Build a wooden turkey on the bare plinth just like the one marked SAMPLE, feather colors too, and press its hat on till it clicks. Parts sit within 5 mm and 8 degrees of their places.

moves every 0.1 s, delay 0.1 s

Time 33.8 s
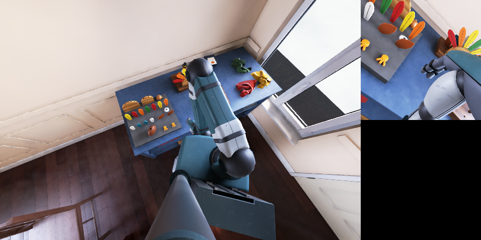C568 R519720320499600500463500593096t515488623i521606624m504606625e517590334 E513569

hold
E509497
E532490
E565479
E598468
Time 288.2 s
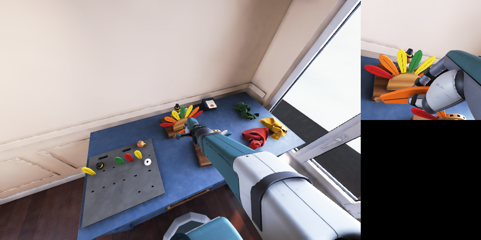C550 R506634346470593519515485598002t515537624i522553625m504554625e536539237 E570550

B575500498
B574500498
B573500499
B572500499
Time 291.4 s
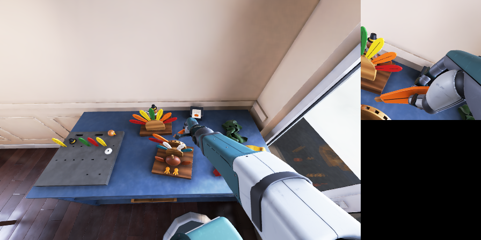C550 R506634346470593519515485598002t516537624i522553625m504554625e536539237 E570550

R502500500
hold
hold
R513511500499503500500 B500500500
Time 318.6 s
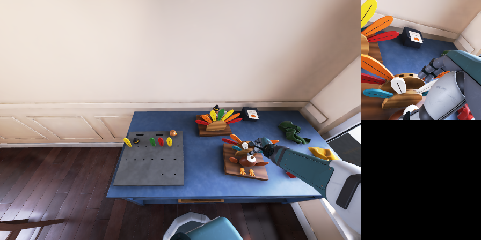C550 R595652331484597517566497575069t515506624i521588625m504591625e559541240 E570550

R446503515502489500500t500513500i500488500m500488500
R444503515502489501500t500511500i500488500m500488500
R442503514501489501500t500509500i500488500m500488500
R444504515502489501500t500509500i500495500m500488500
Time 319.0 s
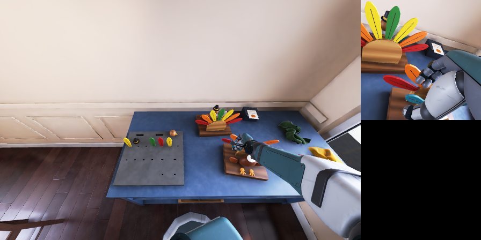C550 R572653336481597517554496584038t515521625i521572625m504576625e553542242 E570550

R446505516502490501500t500503500i500495500m500495500
R447506515502490501500t500503500m500495500
R445507513502490501500m500499500
R444507513502490501500t501508498i500495498m500497499
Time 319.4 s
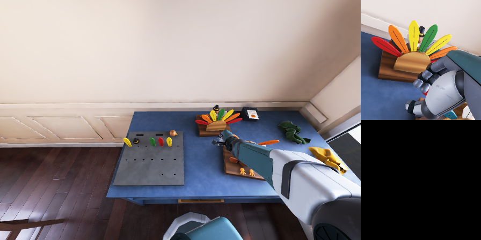C550 R550655343478596516540494591025t515526625i521566626m504567625e546544247 E570550

R444507515502490502500t500503500i500498500m500499500
R446507514501491502500t499500500i500501500
R447507513501491501500t499497501
R446507513502491501500
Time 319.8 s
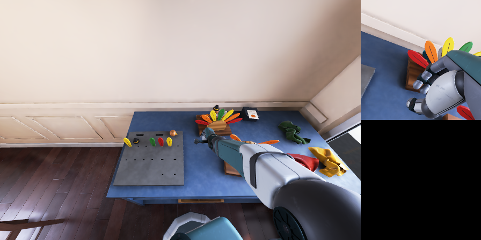C550 R527659348475596514527493596021t515529624i521564625m504566625e539548253 E570550

R444508514502491502500
R444509514502492502500
R446509513501492502500
R447509513501492501500
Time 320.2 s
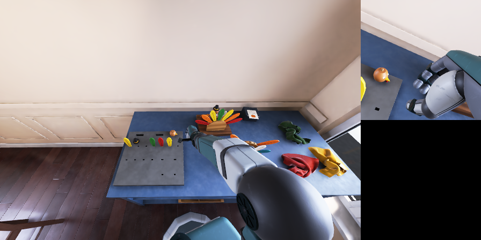C550 R504662354471595512514491599023t515528625i521566625m504566625e530554259 E570550

R448509512502492501500
R454513511501493501500
R462515509501495501500
R478510506
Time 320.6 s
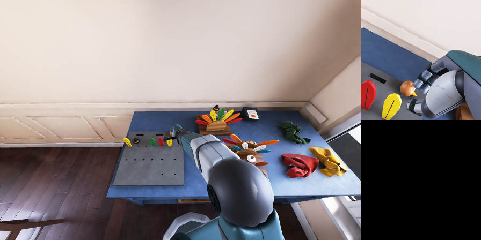C550 R484667359469595510504491600023t515528625i521566625m504566625e522562265 E570550

R492503502
hold
hold
R500500500500500500500
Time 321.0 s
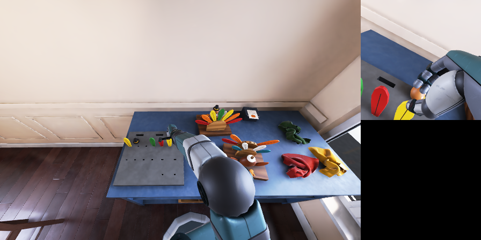C550 R480669360468594510502490599023t515528625i521566625m504566625e521563266 E570550

hold
R500508500
R500527500500501501500
R501540501
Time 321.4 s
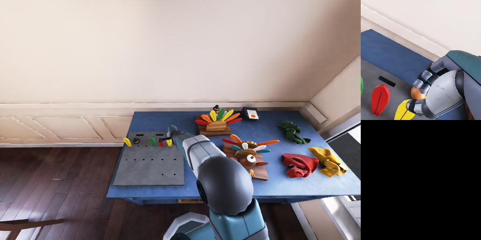C550 R479674361468594510503490599023t515528625i521566625m504566625e520566268 E570550

R501541502
R501531501501500500500
R501515499
hold
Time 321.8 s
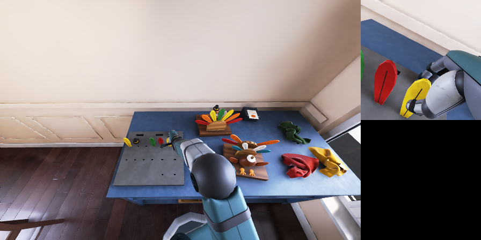C550 R480687361468594511503490599023t515528625i521566625m504566625e518575273 E570550

hold
R501500500
Rt500506500i500496500m500495500
hold
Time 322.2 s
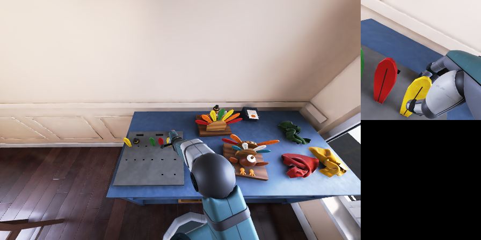C550 R480687361468594511503490599021t515529625i521565625m504565625e518575273 E570550

Rt500506500i500496500m500495500
Rt500506500i500496500m500495500
Rt500505500i500496500m500495500
Rt500505500i500496500m500495500
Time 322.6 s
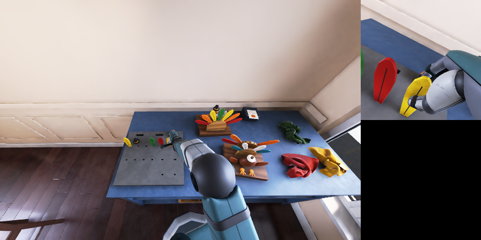C550 R480687361468594511503490599007t515537625i521560625m504558625e518575273 E570550

Rt500505500i500495500m500495500
Rt500502500i500495500m500495500
R500496500t500503499i500499500m500499499
R499490500t501508498i500498499m500499499
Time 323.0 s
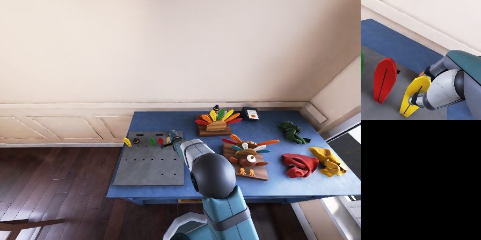C550 R480687361468594511503490599003t515537625i521556626m504554626e518574273 E570550

R499483500t501513496i500496498m500498498
R500479500t501514495i499494497m500496498
R508475500500500499500t501512496i499493497
R523470499500501497500i499492497m500494498
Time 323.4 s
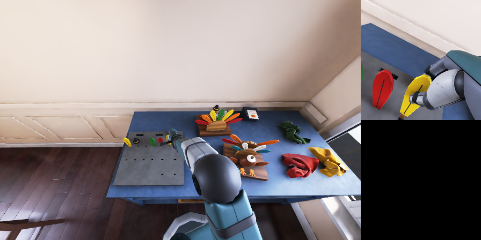C550 R481678361468594511503489599001t515540625i521557625m504556626e520568269 E570550

R537466497500502496500
R545467495501502495500
R548470496501501493500
R550473498500501492500
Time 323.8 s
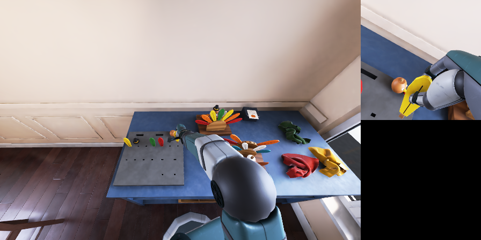C550 R499664360476596513505488599001t515540625i521557625m503555626e529557262 E570550

R551473498499501492500
R552472496499500491500
R551470495499500491500
R551470496499501492500
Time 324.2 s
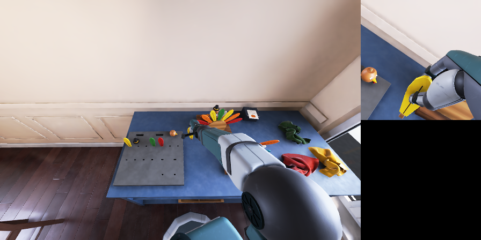C550 R521652358488598512504488599001t515540625i521557625m503555626e537549255 E570550

R551471497499501492500
R552472496499501492500
R552473496499501492500
R552475496498502493500
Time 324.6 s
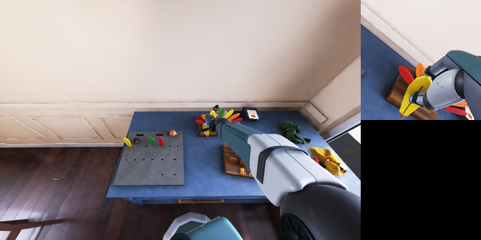C550 R543640356499599511504489599001t515540625i521557625m503555626e544544247 E570550

R552476497498503494500
R551476497498504495500t500512496i500493498
R541481498499504497500
R522490498500502498500
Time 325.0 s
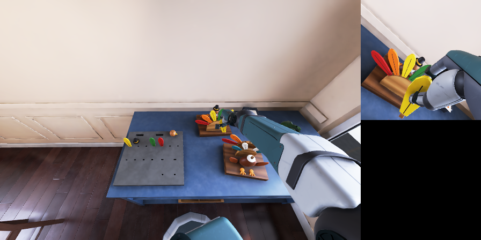C550 R562631355506599509508491599001t515540625i521557625m503555626e549542243 E570550

hold
R502500500
hold
B500500497
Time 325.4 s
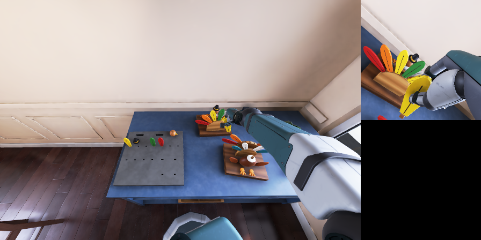C550 R564630355507599509508490599001t515540625i521557625m503555626e549542243 E570550

B498500486
B495500468
R501500499 B493500451
B492500440
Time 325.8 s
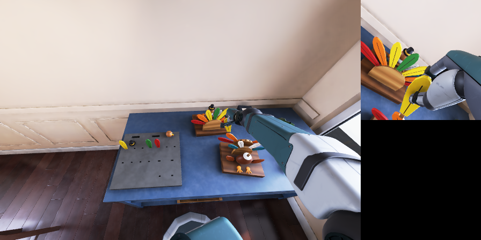C550 R565630355507599509509490599001t515540625i521557625m503555626e550542243 E570550

R501500500 B492501435
B491501434
B492501440
B493500452
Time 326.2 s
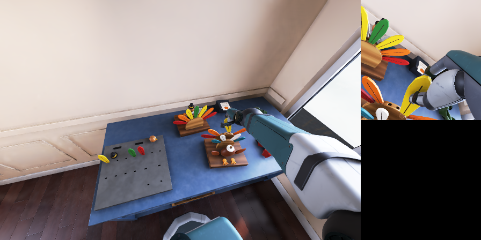C550 R565630355507599509509490599001t515540625i521557625m503555626e549542243 E570550

B496500467
B498500484
R499500500 B506500496
B519500501
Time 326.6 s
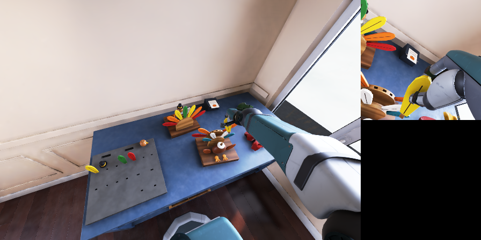C550 R565630355507599509509490599001t515540625i521557625m503555626e550542243 E570550

B534500501
B546500500
B555500499
B558500498
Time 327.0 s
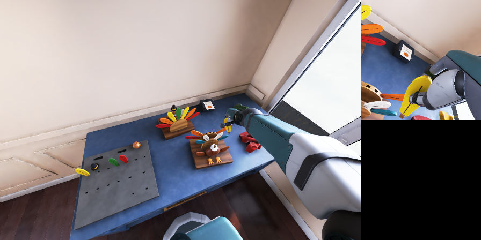C550 R565630355507599509509490599001t515540625i521557625m503555626e550542243 E570550

B556500498
B550500498
B539500499
B525500500
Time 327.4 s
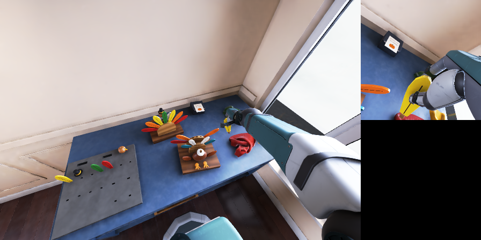C550 R564630355507599509509491599001t515540625i521557625m503555626e548542243 E570550

B510500501
Rt499512496m501494497 B501500510
B499500526
R499499500 B500500544
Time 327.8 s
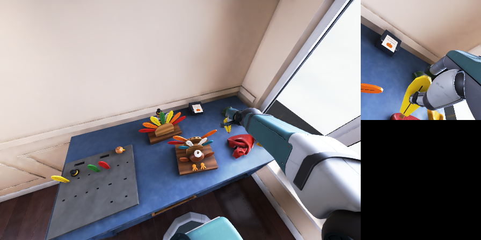C550 R564630355507599509508490599001t515540625i521556625m504555626e549542243 E570550

B500500557
R499500500 B500500565
B500500567
B500500563
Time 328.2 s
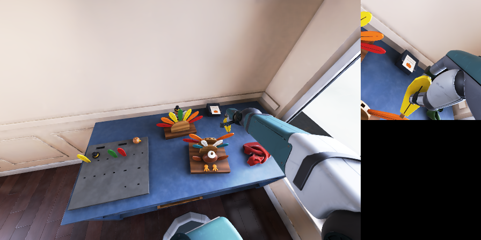C550 R564630355507599509508490599001t515539625i521556625m504555626e549542243 E570550

B500500556
B500500543
B500500527
hold
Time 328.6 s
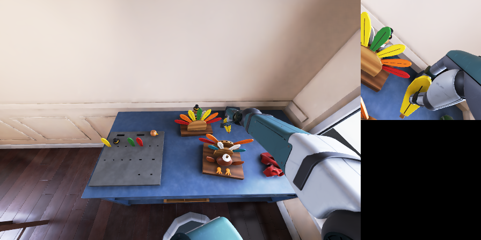C550 R564630355507599509508490599001t515539625i521556625m504555626e550542243 E570550

R502499499
hold
hold
hold
